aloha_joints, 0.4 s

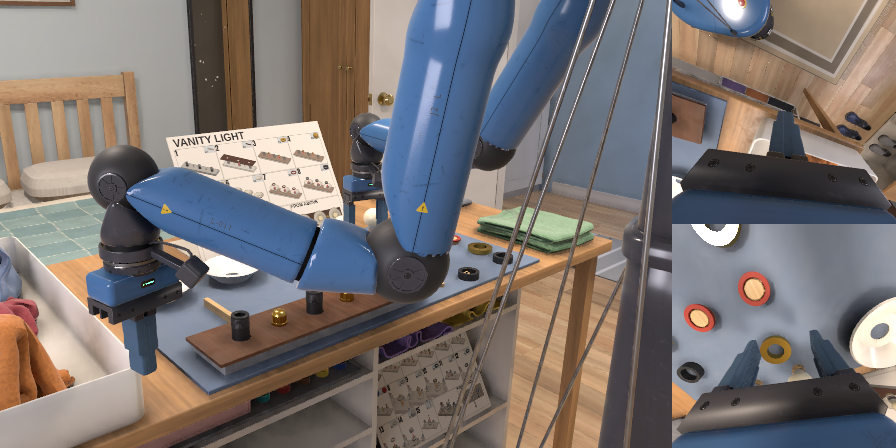R joints 12 23 71 0 -94 15, 563 -314 869, -1 1 -100, 45 90 0, 70. L joints 35 2 111 0 -112 -35, 370 420 930, 0 0 -100, 0 100 0, 0. Torso joints 758. Base. Camera -226 811 1319, 58 -75 -31, -79 -61 0
[0.614, 0.027, 1.934, -0.002, -1.961, -0.614, 0.00, 0.203, 0.400, 1.235, 0.005, -1.645, 0.259, 0.74, 0.758, 0.000, 0.000, 0.000]

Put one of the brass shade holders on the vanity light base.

[0.614, 0.027, 1.933, -0.003, -1.961, -0.614, 0.00, 0.255, 0.488, 1.052, -0.004, -1.542, -0.040, 0.74, 0.758, 0.000, 0.000, 0.000]
